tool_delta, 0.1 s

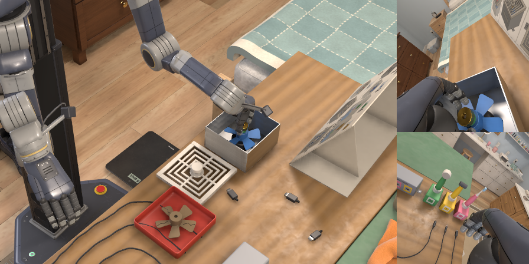R -263 1161 860, 0 100 0, 61 0 -79, 62, tips 14 8 125, 21 85 125, 4 86 125, -12 86 122, -28 88 109. L 163 1378 1320, 1 100 0, -39 0 -92, 39, tips 15 -19 124, 23 -74 126, 6 -73 125, -10 -40 66, -22 -39 60. Base. Camera 1465, 2 73 68, 100 -2 0

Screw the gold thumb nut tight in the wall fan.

R500499500500500500501t500500500i500500500m500500500r500500500 L499501499500499479499t500500499i500500500m500500500r500500500l500500500 B500500500
